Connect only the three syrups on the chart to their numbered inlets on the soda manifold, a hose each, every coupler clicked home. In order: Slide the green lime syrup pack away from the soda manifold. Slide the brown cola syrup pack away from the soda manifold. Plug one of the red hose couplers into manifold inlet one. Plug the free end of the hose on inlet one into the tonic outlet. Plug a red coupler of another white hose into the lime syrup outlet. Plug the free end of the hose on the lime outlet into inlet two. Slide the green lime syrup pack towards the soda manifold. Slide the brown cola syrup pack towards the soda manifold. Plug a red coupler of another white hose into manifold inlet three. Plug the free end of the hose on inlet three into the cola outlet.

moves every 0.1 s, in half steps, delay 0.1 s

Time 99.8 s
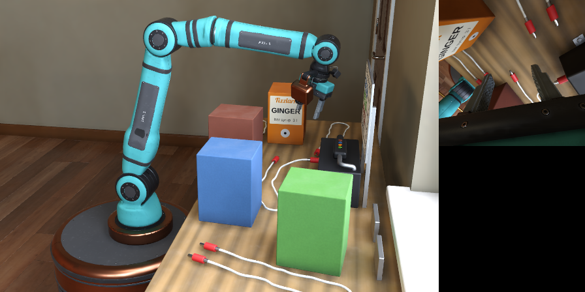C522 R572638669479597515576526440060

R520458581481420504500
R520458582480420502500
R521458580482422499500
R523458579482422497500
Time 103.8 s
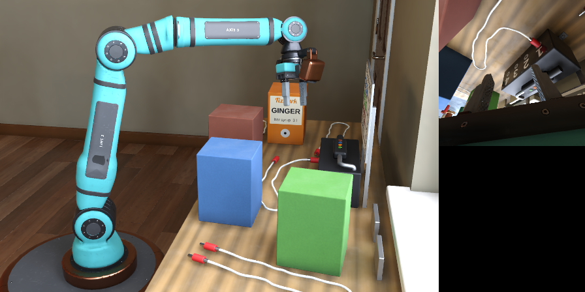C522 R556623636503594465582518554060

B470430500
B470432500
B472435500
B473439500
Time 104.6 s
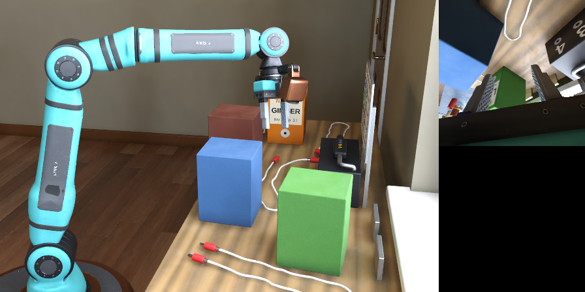C522 R535623585503594465582517555060

B485465500
B488472500
B491479500
B494486500
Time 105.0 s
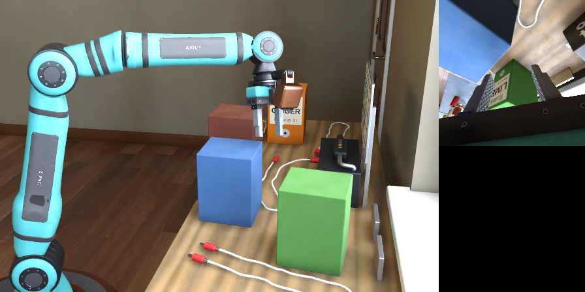C522 R530623571503594465582517555060

hold
hold
hold
hold
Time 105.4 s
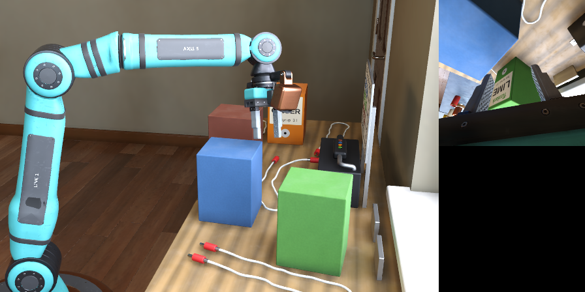C522 R529623569503594465582517555060

hold
R505498518498482496500
R512498539496464492500
R521500565493442488500
R527502582492428484500
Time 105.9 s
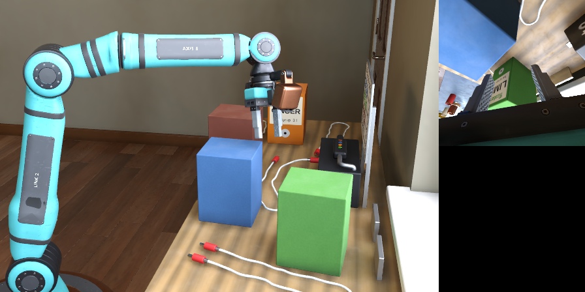C522 R530623572507593465578517560060

R531504593493420480500
R533504599495416480500
R532504603498414480500
R531504606502414478500
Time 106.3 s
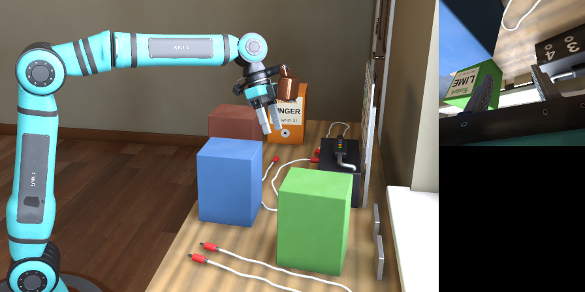C522 R535624584527591467553515584060

R530504606504414477500
R530506610506414478500
R527504611509414478500
R526506611511414480500
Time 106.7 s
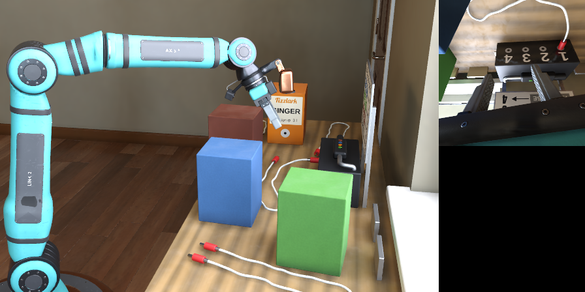C522 R541625603550586489503511599060

R523506610514414481500
R520506610516414483500
R518506611518414485500
R516504611519414487500
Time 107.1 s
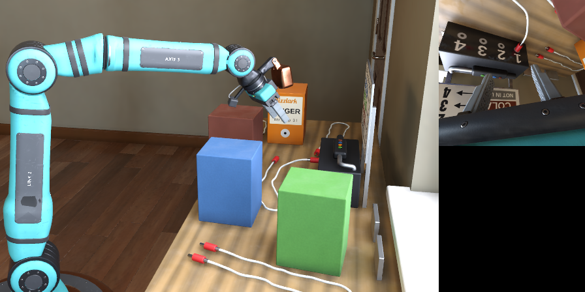C522 R545627622557580520457508590060

R515504611522412488500
R513508611523412490500
R513520610524414493500
R510540606522418496500
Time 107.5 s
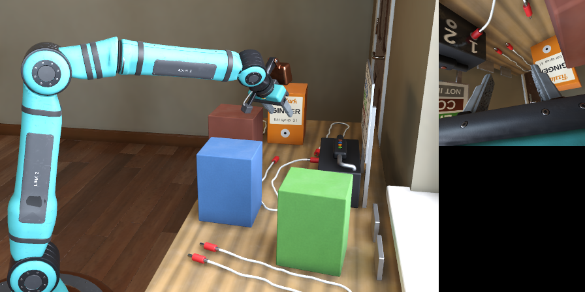C522 R547628638546574549424505565060

R505570588520430498500
R502598565515446500500
R499612536511468501500
R500618516
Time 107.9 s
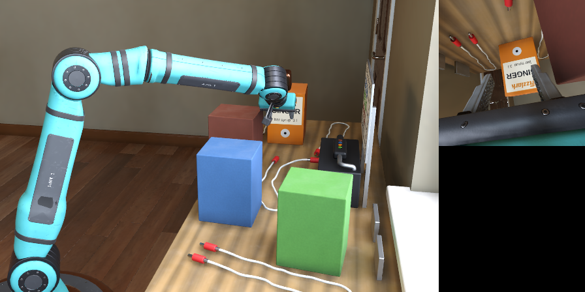C522 R549638656519566572403502524060

R499612504
R500600500
R500568498
R500536498
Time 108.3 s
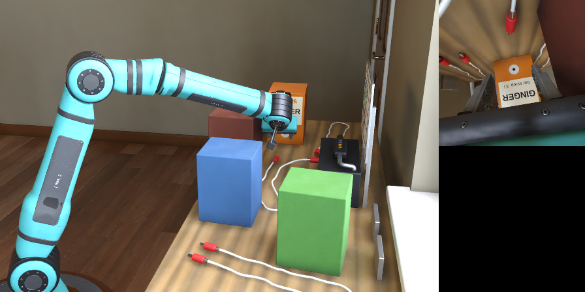C522 R549657658514564575402501517060

hold
hold
hold
hold
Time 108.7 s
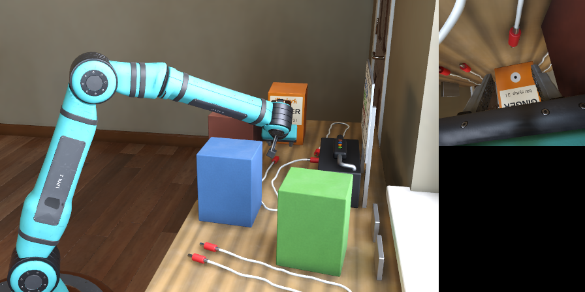C522 R549662658514564575402500518060

hold
hold
R499494496
hold
hold
R498496498
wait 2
R496534501502500500505
R494568501502502502500
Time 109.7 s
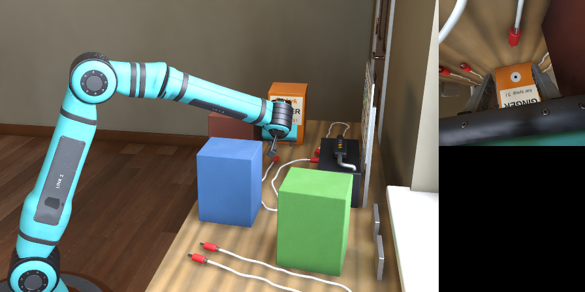C522 R549662658514564575402500518060

R496584501
R498570498
R498544498
R497528496
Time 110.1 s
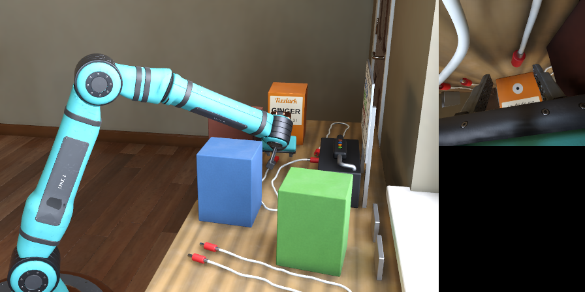C522 R549673658514564576402500518065

hold
hold
R498498498
R498498498500500500460
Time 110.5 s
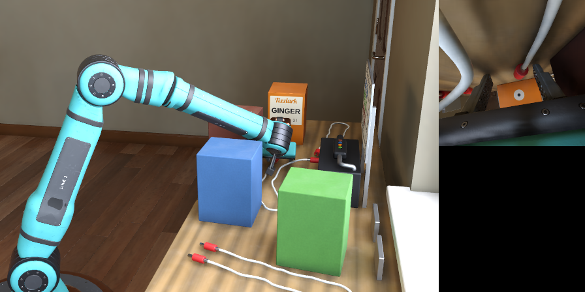C522 R549677658514564576402500518065

R498498498500500500460
R498496498500500500460
R498496498500500498460
hold
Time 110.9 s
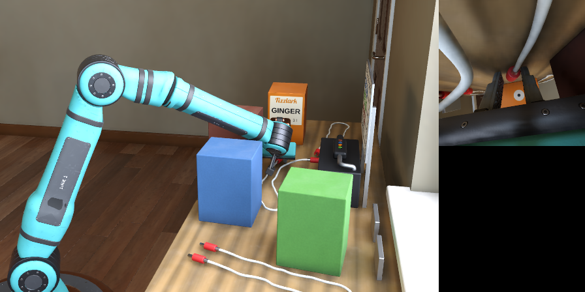C522 R548677658514564576402499518022

hold
R500494498500500500500
R500482498
R498464498
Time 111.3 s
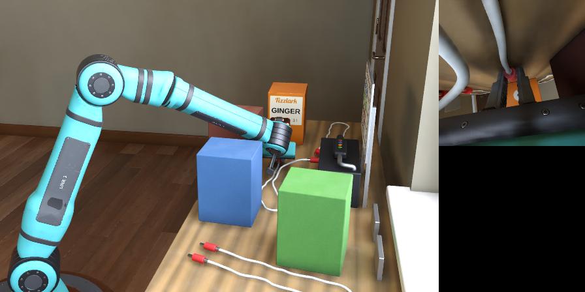C522 R548677658514564576402500518016

R498440498
R498428498
R498442498
R498466498
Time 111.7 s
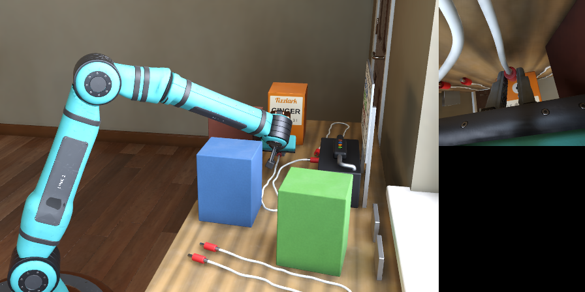C522 R548669658514564576402500518016

hold
hold
hold
R500464498
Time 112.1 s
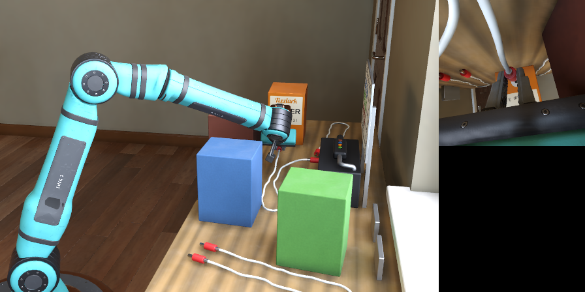C522 R548666658514564576402500518016

R500434498
R499402496
R497394496
R498388498
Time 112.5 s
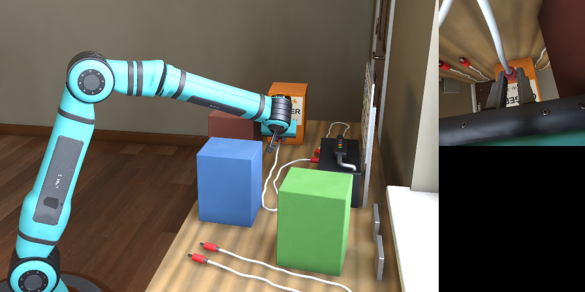C522 R549655658514564575402500518016

R497386494500502500500
R486392468500514500500
R472404436500530500500
R455420401500546500500
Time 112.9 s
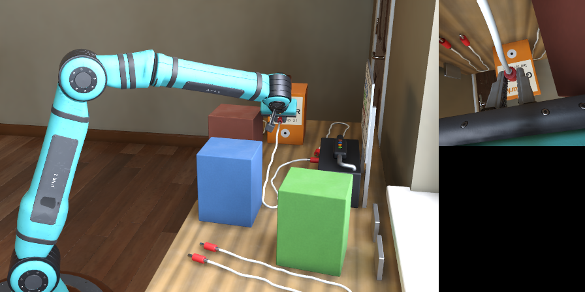C522 R548638656517564575402500522016

R444434376500558500500
R433450364500564500500
R423462361498568501500
R409472372497570499500
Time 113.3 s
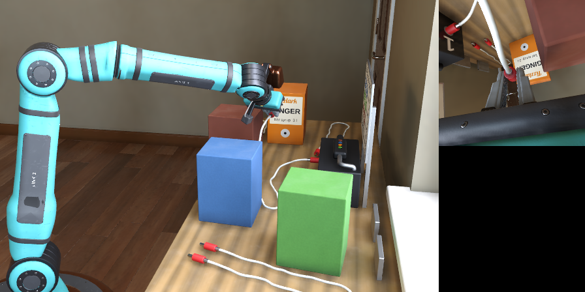C522 R539628637539564567414499551016

R398480385497570499500
R384486398497570500500
R373488409497570500500
R369490420497568500500
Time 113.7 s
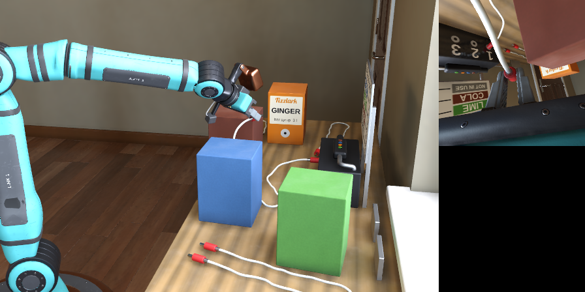C522 R523625618561564546440499580016

R369492426497564501500
R372494426499562502500
R374496419499562502500
R375500407499566502500
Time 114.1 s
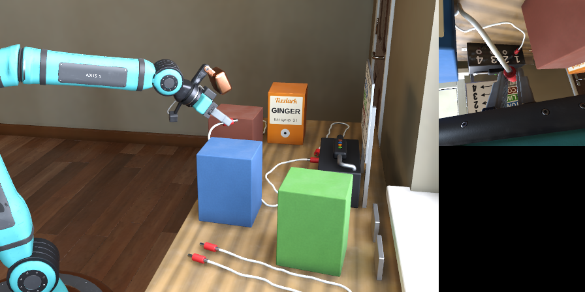C522 R504624607572565525468499595015

R379512396498566501500
R392538397498562502500
R407570405498556500500
R430606424498544500500
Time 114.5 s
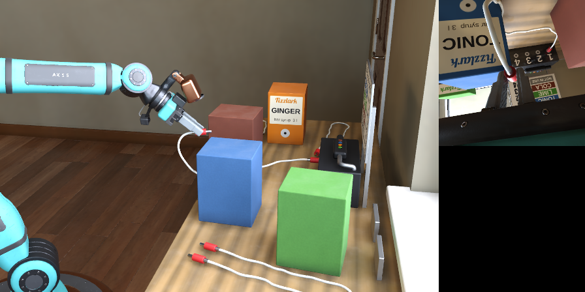C522 R485625591576565498503499600016

R448632445498532500500
R469646465498520502500
R485644477498512502500
R498628484
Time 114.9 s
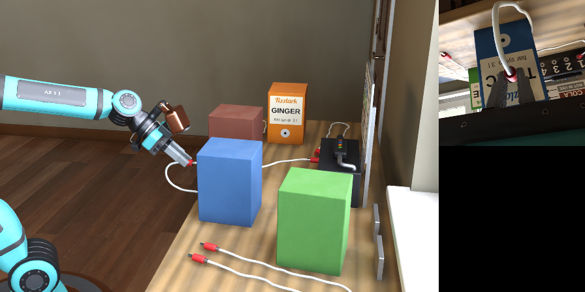C522 R475648580574565481525499597016

R507606488501504502500
R509580489500504500500
R509558493
R505532495
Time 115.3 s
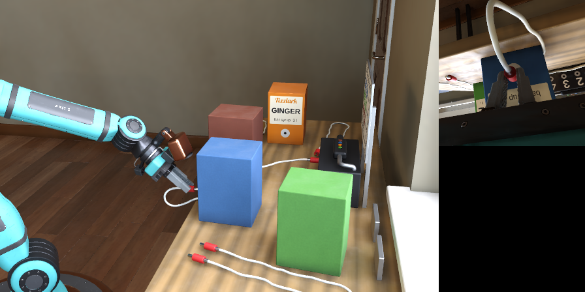C522 R476665578573566479528500596016

R501514498
hold
hold
hold
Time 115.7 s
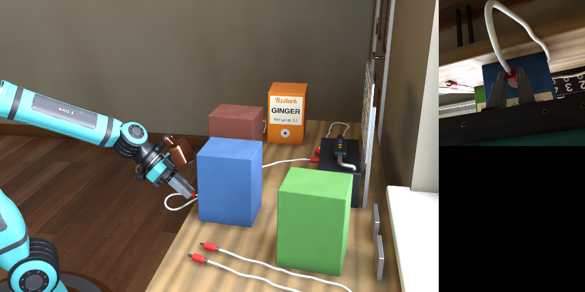C522 R476668578573565479528500596016

hold
hold
R498498501
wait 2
R502498501502502506500
R509498502503502510500
R516496499503502510500
R520496496502502506500
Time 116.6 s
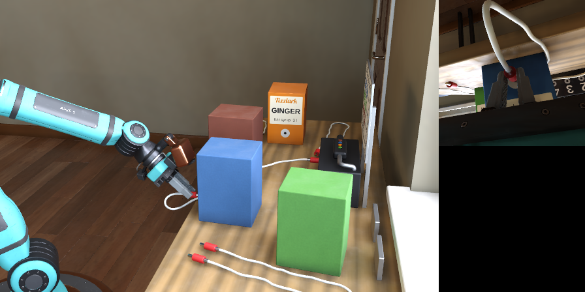C522 R477668578570568479529500596016

R521496494
R523498493
R525498492
R525498494
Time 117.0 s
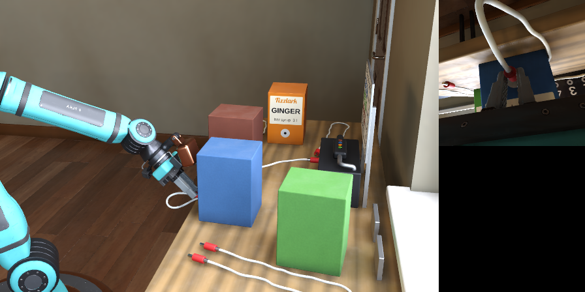C522 R480668577569569479530500595016

R522498495
R518498497
hold
R508498500
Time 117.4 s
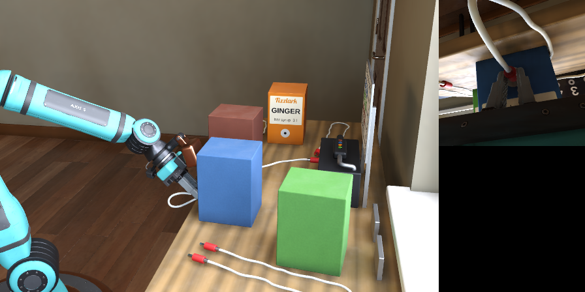C522 R483668576568570479530500595016

R503498501
R499498503
R497498503
hold
hold
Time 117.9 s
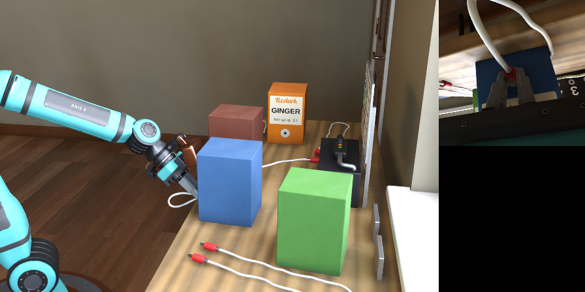C522 R483668576569570478530500595016

R501498502
R503498501500498500517
R504498501
hold
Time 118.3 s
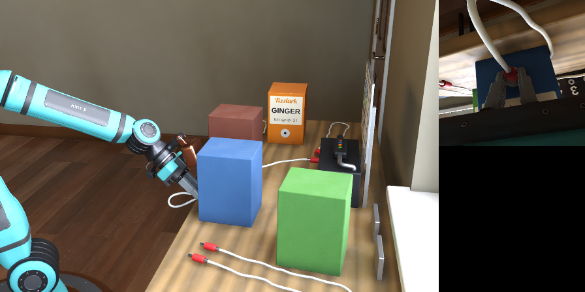C522 R483668576569569479530500595030

R500498500
R498496501
R489488504
R476478505
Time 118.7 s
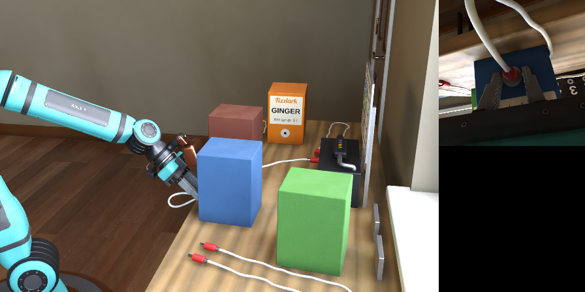C522 R484668576569569479529500596033

R467462508
R463448509
R467434508
R471432509
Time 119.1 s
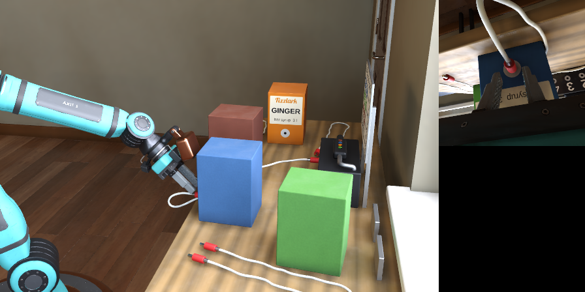C522 R480663577569569479529500596033

R481448506
R489472503
hold
hold
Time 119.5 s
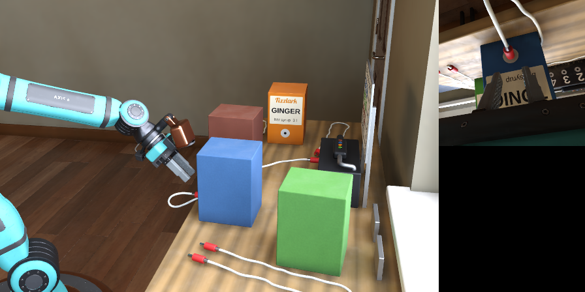C522 R476654578569569479529500596033

hold
R500468494501502504509
R500438487502502508500
R503400474504504513500
R501384462507504521500
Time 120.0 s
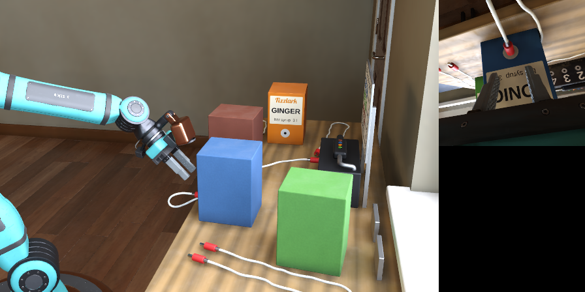C522 R476651577567571479530500595042

R505380442510508531500
R507390424515510541500
R509416406519512551500
R511444394522512558500
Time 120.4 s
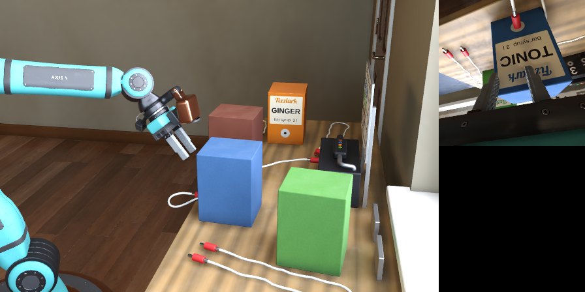C522 R477632569555581481533500594042

R511478387526514563500
R510504382525516565500
R510534381527516567500
R508560383529516566500
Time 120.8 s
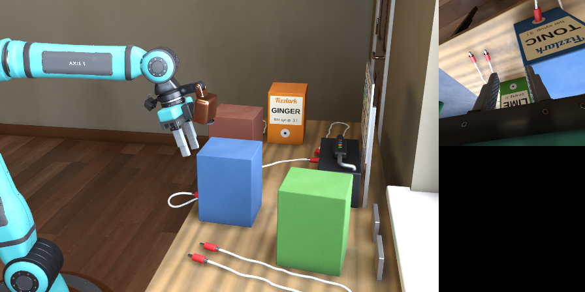C522 R479626554529595489539499592042

R507580387530514563500
R506592390529514559500
R507594395529514557500
R507596400530514555500
